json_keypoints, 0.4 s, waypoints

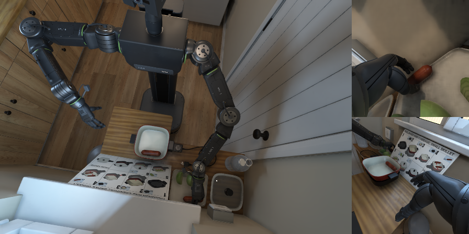R 383 -227 194, -17 38 -91, 91 41 0, 81, tips 13 -10 103, 18 89 104, 3 89 105, -10 90 102, -24 88 86. L 712 305 32, 49 4 -87, -87 -8 -50, 37, tips 13 -15 104, 20 -64 105, 5 -64 105, -8 -34 56, -18 -33 50. Base. Camera 581 132 1007, -30 1 -95, -15 99 6
{"right": {"points": [403.4, -272.7, 303.4, 336.8, -247.3, 194.6, 428.8, -206.6, 194.3], "thumb": [12.6, -10.5, 103.3], "index": [18.0, 89.2, 104.0], "middle": [3.4, 89.2, 105.4], "ring": [-10.2, 90.4, 102.3], "little": [-23.7, 87.9, 85.7]}, "left": {"points": [652.8, 300.6, 136.5, 687.5, 303.3, 18.2, 736.5, 307.7, 46.3], "thumb": [12.5, -14.7, 104.2], "index": [20.3, -64.1, 105.3], "middle": [5.4, -64.0, 105.0], "ring": [-8.4, -33.7, 55.6], "little": [-18.2, -33.1, 49.9]}, "base": [0.0, 0.0, 0.000]}

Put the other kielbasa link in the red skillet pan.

{"right": {"points": [403.0, -272.7, 303.6, 336.4, -247.3, 194.7, 428.4, -206.5, 194.5], "thumb": [12.7, -10.5, 103.3], "middle": [3.4, 89.3, 105.4], "little": [-23.1, 87.3, 85.6]}, "left": {"points": [654.6, 300.4, 131.5, 689.9, 303.4, 13.5, 738.2, 307.8, 41.3], "thumb": [12.6, -16.3, 104.2], "index": [20.3, -62.6, 105.3], "middle": [5.4, -63.1, 105.0], "ring": [-8.4, -33.8, 55.1], "little": [-17.9, -33.1, 49.4]}}
